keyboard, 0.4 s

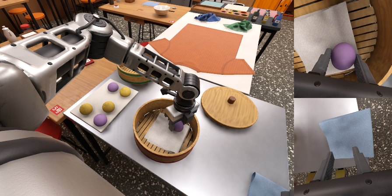R 382 446 41, -14 99 10, 80 17 -57, 40. L 121 493 298, 0 100 0, 87 0 49, 48. Base. Head 32 48. Camera 1322, 0 74 67, 100 0 0

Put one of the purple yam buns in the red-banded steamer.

L> f8 x2
